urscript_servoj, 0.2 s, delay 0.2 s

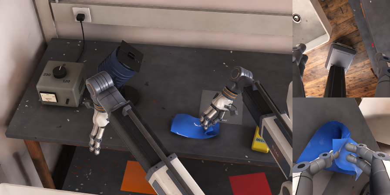R joints 22 83 155 38 -97 -110, 585 -229 32, 2 65 -76, 4 76 65, 11, tips 0 -12 140, 12 15 144, -12 16 143. L joints 2 111 181 0 -110 104, 615 189 259, 0 0 -100, 28 -96 0, 126, tips 0 75 145, 12 -74 147, -12 -74 147. Torso joints 664. Camera -282 581 1453, 59 -36 -73, -57 -82 -6
servoj([0.3898, 1.4406, 0.155, 0.6604, -1.6939, -1.9157]) # right
rq_move(233) # right
set_thumb([0.000, -0.012, 0.140]) # right
set_index([0.012, 0.015, 0.144]) # right
set_middle([-0.012, 0.016, 0.143]) # right
servoj([0.0347, 1.9288, 0.181, 0.0022, -1.9258, 1.8201]) # left
rq_move(0) # left
set_thumb([0.000, 0.075, 0.145]) # left
set_index([0.012, -0.074, 0.147]) # left
set_middle([-0.012, -0.074, 0.147]) # left
set_torso([0.664])

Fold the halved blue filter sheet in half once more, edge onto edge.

servoj([0.4386, 1.4043, 0.168, 0.7680, -1.7417, -1.9532]) # right
rq_move(201) # right
set_thumb([0.000, -0.022, 0.145]) # right
set_index([0.012, 0.021, 0.147]) # right
set_middle([-0.012, 0.022, 0.146]) # right
